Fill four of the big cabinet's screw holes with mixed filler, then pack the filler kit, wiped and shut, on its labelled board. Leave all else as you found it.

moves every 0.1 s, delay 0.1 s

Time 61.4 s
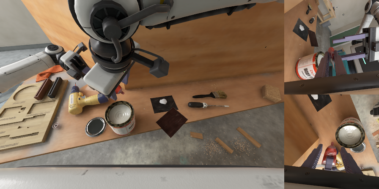C552 R477559308482592535452523416061e563492294 L470561313586522455508405468016e378544277 E500552

R512490484486512508500
R514504486480517512500 L504502502500499501500
R515511487477519514500e539524504 L512506504501497504500e501505500
R514513487476519515500e542528501 L523511506502493508500e502505500
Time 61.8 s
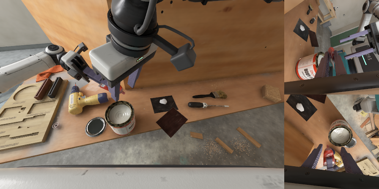C552 R483556301474595518434496425061e573494294 L471562314587524456510406468016e378544277 E500552

R513513487476520515500e543532498 L535517508503489512500e502499503
R513512488476520515500e543534493 L542521511504486514500e505494506
R513511489476520515500e543534489 L545523512504485515500e507491511
R513511489475519514500e540534485 L545524513504485516500e513487517
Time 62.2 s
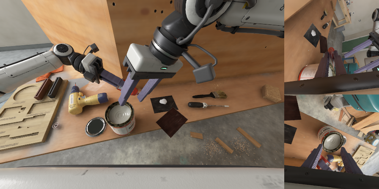C552 R489561296453588495421456457061e592507293 L487570318587542472533411468016e379544279 E500552

R512510490475519513500 L545523513504485516500e519484522
R512509491474519512500 L544522513504485515500e525478526
R511508491473519512500 L543522513505485515500
R511507492472518512500 L539522512504486514500
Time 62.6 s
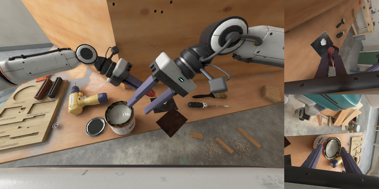C552 R495566291430568479429430511061e613525281 L509582324576565497562426474016e392534292 E500552

R511507492472518511500 L533522509503488512500
R511507493473518511500 L522523507503491509500
R511506494473518511500 L511523504502495505500
R511507495472518511500 L503520502
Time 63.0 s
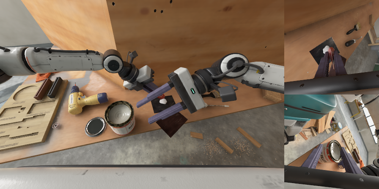C552 R499568288415547477448433553061e621534271 L520590326567574508574436480016e403527298 E500552

R511507496472519511500e517511464 L500515501e504502502
R512507495472518511500e515507464 L500509501e503499500
R515508495471517511500e512506465 Le502500500
R516510495470517510500
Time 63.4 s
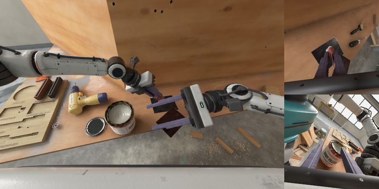C552 R504572286403523488479458588061e629540254 L520596327566574509574436480016e406528300 E500552

R516511495469517509500
R517511495468516509500
R519512496468516510500
R519513496468516510500
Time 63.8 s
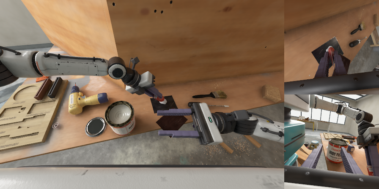C552 R512577284400506507507505600061e633540240 L520596327566575509574436480016e406528300 E500552

R519513496468516510500
R520513496469515511500
R520513496470515513500
R520514496472516515500
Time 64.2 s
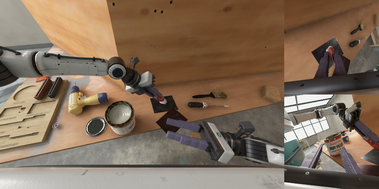C552 R521583282405499530525553581061e635536231 L520596327566575509574436480016e406528300 E500552

R520514496473516516500
R521514497473516517500
R521515497474516518500
R521515496474517518500
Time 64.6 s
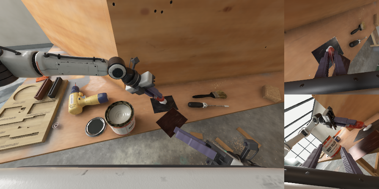C552 R531589280417494555522587544061e635537229 L520596327566575509574436480016e406528300 E500552

R522515496474517518500
R518520497478514515500
R512529500484510511500
R505532503490507507500e494528511 L500500500
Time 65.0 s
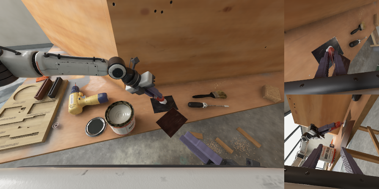C552 R539598279433498574504600507061e634541229 L520596327566575509574436480016e406528300 E500552

R499529504495503503500
R497520503
R499509501
hold
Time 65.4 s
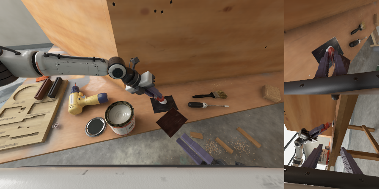C552 R539609280436500577499600500061e632552233 L520596327566575509575436480016e406528300 E500552

hold
hold
R493500508 L500500500500499500493
R487500516
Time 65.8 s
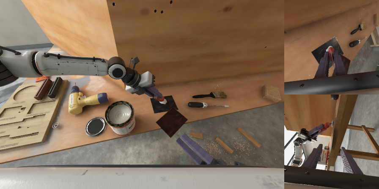C552 R539609280437500577500600500061e631552233 L520596327566575509575436480016e406528300 E500552

R485499518
R487499515
R491500510
R495500507
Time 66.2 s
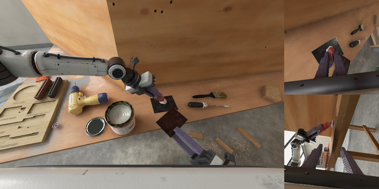C552 R533609287436500577500600500061e630556236 L520596327566575509575436481015e406528300 E500552

hold
R499500501
hold
hold
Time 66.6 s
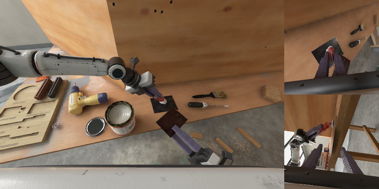C552 R532609289436500577500600500061e630557236 L520596327566575509575436481015e406528300 E500552

hold
hold
hold
L500500500500500500509
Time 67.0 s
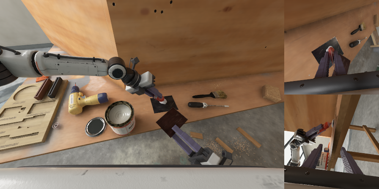C552 R532609289436500577500600500061e630557236 L520596327566575509575436481015e406528300 E500552

hold
hold
L500499500
L500493500
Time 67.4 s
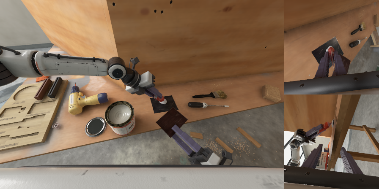C552 R532609289436500577500600500061e630557236 L520596327566575509575436481016e406528300 E500552

L500486500
L500483500
L500484500
L500491500
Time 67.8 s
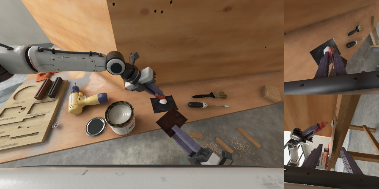C552 R532609289436500577500600500061e630557236 L520590327566575509575436481016e405526299 E500552

L500497500
L500499500
hold
R500500500500500500460
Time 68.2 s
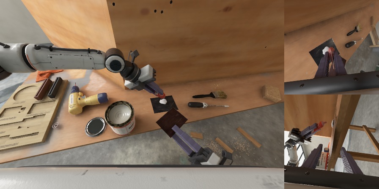C552 R532609289436500577500600500061e630557236 L520589327566575509575436481016e405525299 E500552

R500500500500500500460
R500500500500500500460
hold
R500500500500500500460
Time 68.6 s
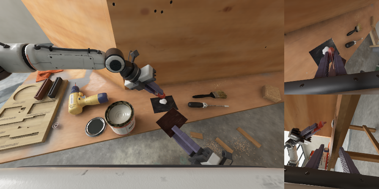C552 R532609289436500577500600500040e630557236 L520589327566575509575436481016e405525299 E500552

R500500500500500500471
hold
hold
hold
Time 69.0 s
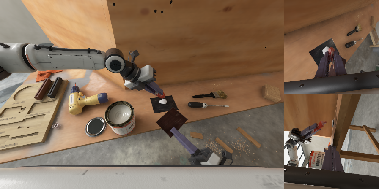C552 R532609289436500577500600500000e630557236 L520589327566575509575436481016e405525299 E500552

R500501500500500500500
hold
hold
R500488500 L491498499499496501500
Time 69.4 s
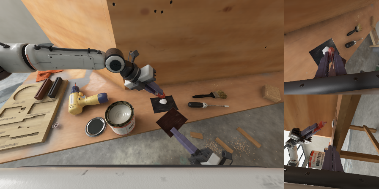C552 R532609289436500577500600501000e629557237 L520589327566575509575436481016e405525299 E500552

R500475500499499500500 L479496499497491501500
R498468503500492502500 L463493498495485502500
R496469506501484504500 L451492497492479503500e466482477
R496473508501478505500 L446491497491477503500e464483472
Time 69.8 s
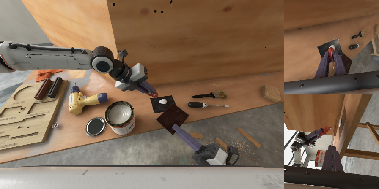C552 R532598290430499571498600500000e632549234 L508586326562577517578437498016e398522295 E500552

R497477509501475506500 L444491496491476503500e465487469
R498479509501475506500 L444491496491476503500e467490467
R498479509500475506500 L444491496491476504500
R498479508500475505500 L443491495491476504500
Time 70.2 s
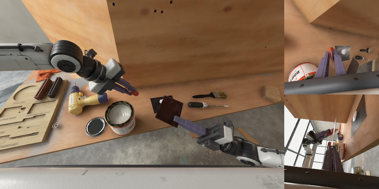C552 R530588294409491541490599499000e634540234 L483582325551582527574442535016e382515281 E500552

R499482508499477504500 L443491495491476503500
R499487510498482501500 L444493493491476503500
R499492513498489496500 L444494489491476504500e482500466
R500500515498497491500 L445496484491475504500
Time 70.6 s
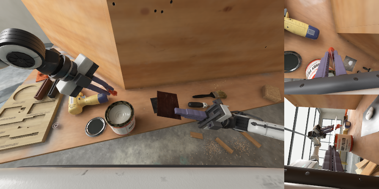C552 R530581298401489511488599494000e632543242 L458578322536588532557452567016e370516265 E500552

R501506517498505487500 L446499480491475504500
R501511519497511483500 L447501477491475504500
R502516521497514480500 L447502474491475503500
R503518521497515479500 L447502473491475503500
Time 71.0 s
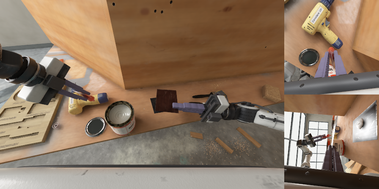C552 R530584306403512520510599490000e633539241 L434578313520593531528464589016e362520249 E500552

R504517520498516480500 L449503472490476504500
R505515517498513484500 L455503475491479504500
R504514513498510487500 L461502479493482503500
R504514511499508490500e500495507 L463502480493482503500
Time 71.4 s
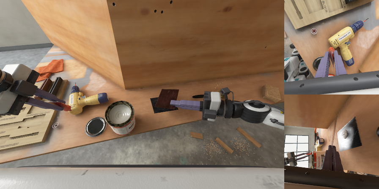C552 R532592314416539538534592481000e634535237 L414579302506597524497476597016e359529234 E500552

R503517506500505494500e499498507 L458503477492480503500e501515480
R503521501 L457505476492479503500
R502517499 L468513481494484502500
R503509498 L481520489496491502500
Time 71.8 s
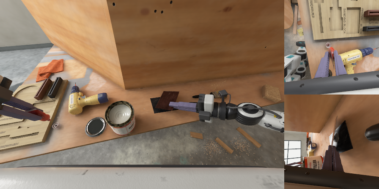C552 R534600316422545543540589478000e634535240 L396581292498599514469486594016e359536223 E500552

R510504494 L491519495498496502500
R519502490 L497514499
R523502488 L500507500500500500500
R519502490
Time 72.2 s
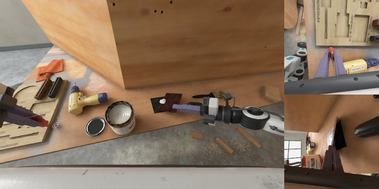C552 R539601313421545543539590479000e634535236 L392588290495599511464488592016e360538219 E500552

R502502499
R486502508
R478502512
R482502509 L500500500
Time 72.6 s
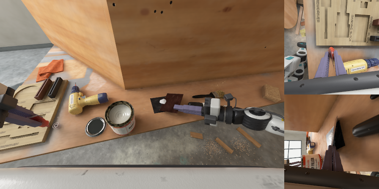C552 R538601314421545543539590479000e634535234 L392589291495599511464488592016e360538219 E500552

R499502500
R516502492
R523502488
R519502490
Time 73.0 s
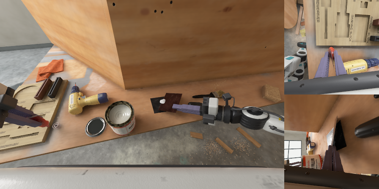C552 R539601314421544543539590479000e634535236 L392589290495599511464488592016e360538219 E500552

R502502499
R487502507
R480502511
R483502509
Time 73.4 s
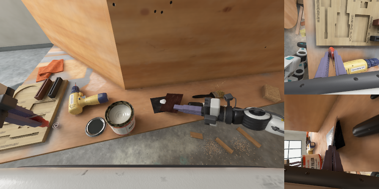C552 R538601314421544543539590479000e634535234 L392589290495599511464488592016e360538219 E500552

R499502500
R515502492
R523502488
R520502490
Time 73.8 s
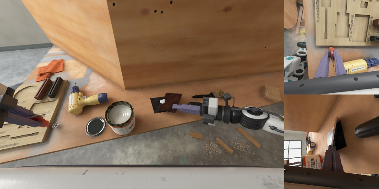C552 R539601314421544543539590479000e634535236 L392589290495599511464488592016e360538219 E500552

R503502499
R486502507
R479502511
R481502510
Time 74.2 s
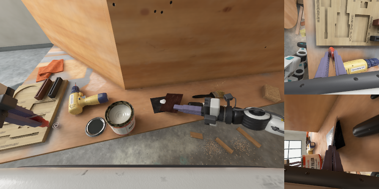C552 R537601314421544543539590479000e634535234 L392589290495599511464488592016e360538219 E500552

R489501506
hold
hold
L501500500500500500505
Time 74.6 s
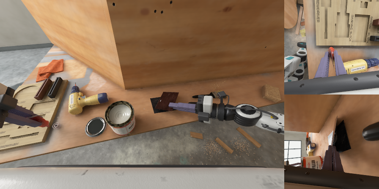C552 R533601317421545543539589479000e634537240 L392589290495599511464488592016e360538219 E500552

L503501501501500500500
L505502502503500501500
L508504503505500502500
L510505504505500502500
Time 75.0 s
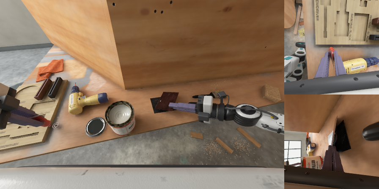C552 R533601317421545543539589479000e634537240 L394589291494599515464484592016e360538219 E500552

L507505503503500501500
L503505502
L500506500
L499507500
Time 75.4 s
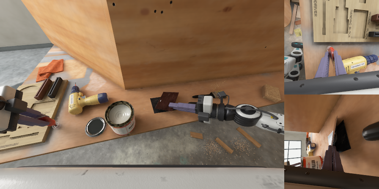C552 R533601316421545543539589479000e634537240 L397592292493598518464480591016e360538218 E500552

L500507500
L500506500
L500505500
L500503500
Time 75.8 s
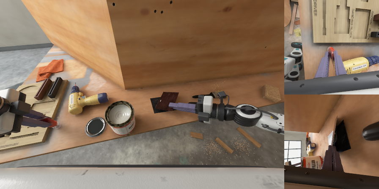C552 R533601316421545543539589479000e634537240 L396595292493598518464480591016e360538218 E500552

L500502500
hold
hold
R510502495 L500502500500510500500e501505494
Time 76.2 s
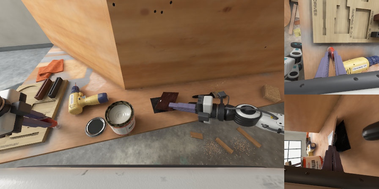C552 R533601317421545543539589479000e633537240 L396595292493598519464480591016e360538218 E500552

R520502490 L500502500500521500500
R523502488 L499502500500533500500e504509488
R520502490 L499502500499542500500
R504502498 L499502501499545500500
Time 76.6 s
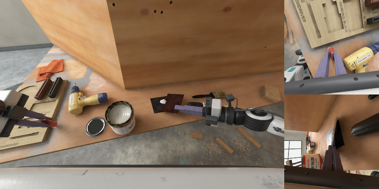C552 R542601312421544543539590479000e635534232 L396595292502598520510480597016e361542213 E500552

R487502507 L499502501500546500500e501503496
R479502512 L499502501500547500500
R481502511 L499502501500547500500e498497507
R497502502 L499502501500546500500
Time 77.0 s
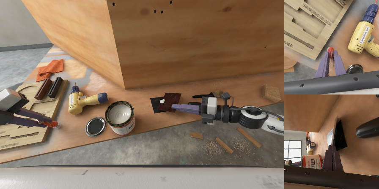C552 R535601315421545543539590479000e634536236 L396595292513598515565480573016e362542212 E500552

R514502493 L499502501500546501500
R523502488 L500502501500546501500e496490519
R521502489 L500502502500547501500
R504502498 L500502502500547500500
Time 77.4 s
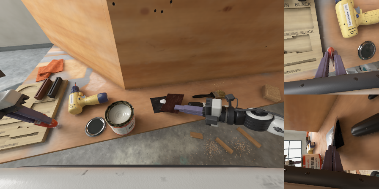C552 R541600312421544543539590479000e634534233 L395595293520598503597480514016e360538218 E500552

R487502507 L500502501500546500500
R479502511 L501502501500546501500
R481502510 L501502501500547501500
R497502502 L501502501500547500500
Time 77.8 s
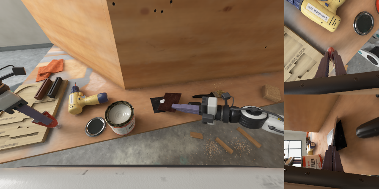C552 R535600315421544543539590479000e634536236 L395595294517598490583480447016e359532229 E500552

R514502493 L501502500500546500500
R523502488 L501502500500546500500e503490519
R521502489 L501502499500547500500
R504502498 L501502499500547500500
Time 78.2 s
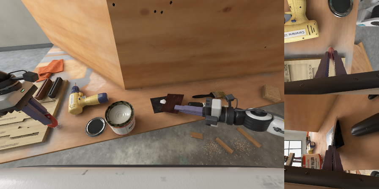C552 R541601312421544543539590479000e634535233 L396595294506598481528480406016e360529238 E500552

R487502507 L501502499500546500500
R479502512 L501503499499546500500e503494509
R481502511 L501503499499546500500
R497502502 L501502499500546500500
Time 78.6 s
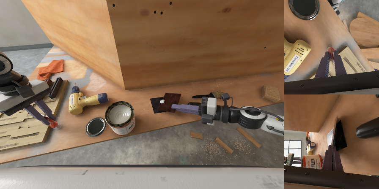C552 R535601315421544543539590479000e634537236 L397596294492598482459480411016e360526243 E500552

R514502492 L500502498500546500500
R522502488 L500502498500546500500
R520502489 L500502498499546500500
R504502498 L499502498499546500500
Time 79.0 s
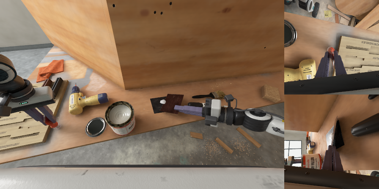C552 R541601312421544543539590479000e634535234 L397596294481598492411480459015e360527243 E500552

R487502507 L499502498499544499500
R479502511 L499502499499536500500
R482502510 L499502499499526500500
R498502502 L499499500499514500500
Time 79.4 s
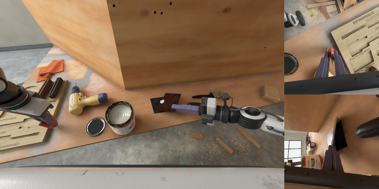C552 R535601315421544543539590479000e634537236 L397596293480598504404480517015e359529236 E500552

R514502493 L499497500
R522502489 L500495500
R521502489 L501495500501498500500
R505502498 L500498501500490500500
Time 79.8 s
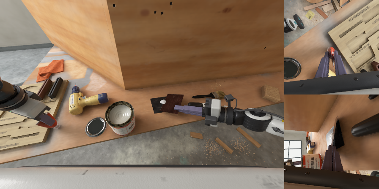C552 R541601312421544543539590479000e634535234 L397594293480598505405480524016e359530235 E500552

R487502507 L500500501500480500500
R479502511 L500500502500468500500
R482502510 L500500502500458500500
R498502501e498503509 L500500502500455500500e503491514
